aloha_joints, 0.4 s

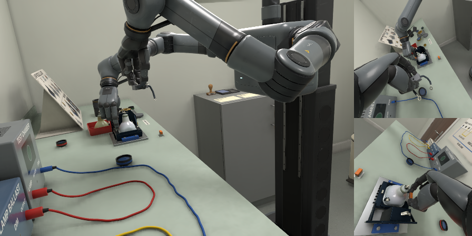R joints 82 71 -82 97 117 -47 -33, 622 -176 65, 2 0 -100, 41 91 1, 5, tips 16 32 123, 25 63 124, 6 45 63, -13 42 57. L joints 65 43 -26 97 92 -93 -19, 576 64 227, 0 0 -100, -18 98 0, 15, tips 17 -31 123, 25 -62 125, 6 -62 124, -14 -43 56. Torso joints 580. Base. Camera 784 790 322, -37 -89 -26, -91 41 -10
[1.134, 0.749, -0.462, 1.696, 1.612, -1.617, -0.328, 0.15, 0.017, -0.031, 0.123, 0.025, -0.062, 0.125, 0.006, -0.062, 0.124, -0.014, -0.043, 0.056, 1.424, 1.245, -1.426, 1.688, 2.042, -0.820, -0.582, 0.05, 0.016, 0.032, 0.123, 0.025, 0.063, 0.124, 0.006, 0.045, 0.063, -0.013, 0.042, 0.057, 0.580, 0.000, 0.000, 0.000]

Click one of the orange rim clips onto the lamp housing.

[1.135, 0.748, -0.462, 1.696, 1.612, -1.617, -0.327, 0.01, 0.019, -0.050, 0.117, 0.025, -0.051, 0.121, 0.005, -0.055, 0.121, -0.013, -0.043, 0.056, 1.394, 1.237, -1.425, 1.684, 2.035, -0.796, -0.607, 0.00, 0.021, 0.053, 0.115, 0.023, 0.042, 0.115, 0.006, 0.045, 0.063, -0.013, 0.042, 0.057, 0.580, 0.000, 0.000, 0.000]
